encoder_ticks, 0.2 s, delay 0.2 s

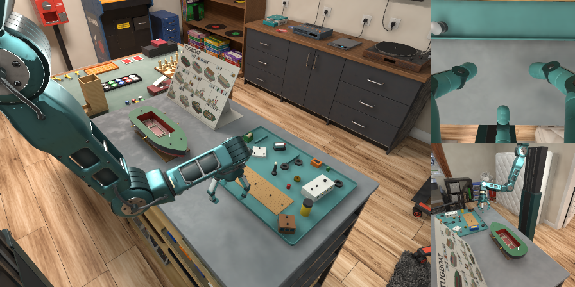R joints 16 12 91 39 -92 109, 468 -39 915, 0 0 -100, -50 -87 0, 73, tips 0 -45 153, 39 22 153, -39 22 153. Torso joints 812. Base. Camera 64 -465 1586, 50 60 -63, 76 -65 0
2229,2183,3089,2488,1006,3289,73,0,-45,153,39,22,153,-39,22,153,812,0,0,2048

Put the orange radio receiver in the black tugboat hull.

2228,2188,3089,2488,1002,3294,73,0,-45,152,39,23,153,-39,23,153,812,0,0,2048
